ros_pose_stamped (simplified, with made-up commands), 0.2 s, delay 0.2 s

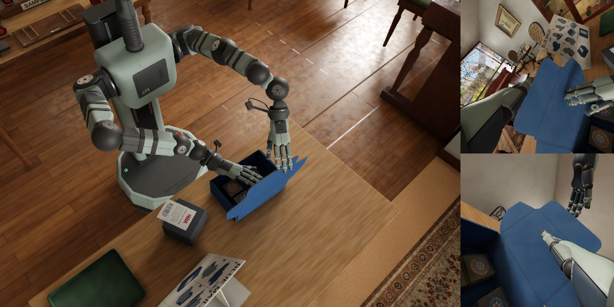R 654 9 902, 54 20 -82, 77 28 57, 25, tips 48 87 62, 22 121 82, 3 129 85, -15 122 82. L 691 93 1058, 7 -5 -100, -84 53 -8, 25, tips 47 -87 62, 22 -120 81, 3 -129 86, -15 -122 82. Base. Camera 1063 -432 2017, -40 36 -84, 66 75 1
right_pose: {position: {x: 0.6542, y: 0.0088, z: 0.9016}, orientation: {x: 0.545, y: 0.783, z: 0.246, w: 0.170}}
right_gripper: {position: 0.0252}
right_thumb: {thumb_x: 0.0477, thumb_y: 0.0870, thumb_z: 0.0624}
right_index: {index_x: 0.0223, index_y: 0.1206, index_z: 0.0815}
right_middle: {middle_x: 0.0032, middle_y: 0.1290, middle_z: 0.0854}
right_ring: {ring_x: -0.0151, ring_y: 0.1218, ring_z: 0.0819}
left_pose: {position: {x: 0.6912, y: 0.0931, z: 1.0578}, orientation: {x: -0.483, y: 0.874, z: -0.038, w: 0.019}}
left_gripper: {position: 0.0249}
left_thumb: {thumb_x: 0.0470, thumb_y: -0.0869, thumb_z: 0.0623}
left_index: {index_x: 0.0223, index_y: -0.1204, index_z: 0.0811}
left_middle: {middle_x: 0.0034, middle_y: -0.1286, middle_z: 0.0857}
left_ring: {ring_x: -0.0151, ring_y: -0.1216, ring_z: 0.0819}
base: {forward: 0.0000, left: 0.0000, turn_left: 0.000}

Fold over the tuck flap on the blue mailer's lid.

right_pose: {position: {x: 0.6549, y: 0.0081, z: 0.9004}, orientation: {x: 0.546, y: 0.783, z: 0.246, w: 0.170}}
right_gripper: {position: 0.0245}
right_thumb: {thumb_x: 0.0444, thumb_y: 0.0883, thumb_z: 0.0623}
right_index: {index_x: 0.0224, index_y: 0.1208, index_z: 0.0814}
right_ring: {ring_x: -0.0152, ring_y: 0.1219, ring_z: 0.0817}
left_pose: {position: {x: 0.6911, y: 0.0935, z: 1.0564}, orientation: {x: -0.484, y: 0.874, z: -0.038, w: 0.019}}
left_gripper: {position: 0.0253}
left_index: {index_x: 0.0223, index_y: -0.1208, index_z: 0.0819}
left_middle: {middle_x: 0.0035, middle_y: -0.1286, middle_z: 0.0856}
left_ring: {ring_x: -0.0148, ring_y: -0.1211, ring_z: 0.0821}
base: {forward: 0.0002, left: 0.0000, turn_left: 0.000}
